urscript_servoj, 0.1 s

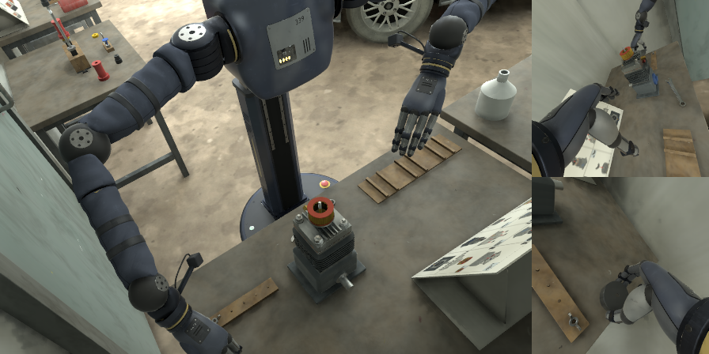R joints 83 73 -116 74 131 -28 -52, 534 -502 53, 0 0 -100, 91 42 0, 52, tips 15 5 124, 24 73 125, 6 71 125, -10 43 56, -22 41 51. L joints 85 57 -87 126 83 -43 9, 440 75 248, 3 -19 -98, -47 87 -18, 96, tips 15 14 122, 21 -109 123, 4 -109 124, -13 -109 121, -28 -107 100. Torso joints 693. Base. Camera 896 -456 894, -63 25 -74, 52 84 -16
servoj([1.4452, 1.2756, -2.0196, 1.2899, 2.2903, -0.4916, -0.8989]) # right
rq_move(117) # right
set_thumb([0.015, 0.005, 0.124]) # right
set_index([0.024, 0.073, 0.125]) # right
set_middle([0.006, 0.071, 0.125]) # right
set_ring([-0.010, 0.043, 0.056]) # right
set_little([-0.022, 0.041, 0.051]) # right
servoj([1.4816, 0.9928, -1.5151, 2.1932, 1.4563, -0.7567, 0.1635]) # left
rq_move(0) # left
set_thumb([0.015, 0.014, 0.122]) # left
set_index([0.021, -0.109, 0.123]) # left
set_middle([0.004, -0.109, 0.124]) # left
set_ring([-0.013, -0.109, 0.121]) # left
set_little([-0.028, -0.107, 0.100]) # left
set_torso([0.693])
set_base([0.000, 0.000, 0.0000])

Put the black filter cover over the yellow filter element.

servoj([1.6141, 1.3304, -2.0903, 1.3807, 2.1544, -0.5545, -0.7505]) # right
rq_move(157) # right
set_thumb([0.016, 0.017, 0.124]) # right
set_index([0.023, 0.067, 0.123]) # right
set_middle([0.006, 0.066, 0.123]) # right
set_ring([-0.010, 0.044, 0.055]) # right
set_little([-0.021, 0.041, 0.051]) # right
servoj([1.4928, 0.9938, -1.5177, 2.1945, 1.4643, -0.7583, 0.1643]) # left
set_thumb([0.015, 0.015, 0.122]) # left
set_index([0.021, -0.108, 0.123]) # left
set_ring([-0.013, -0.110, 0.121]) # left
set_little([-0.028, -0.107, 0.099]) # left
set_torso([0.690])
set_base([0.000, 0.000, -0.0001])
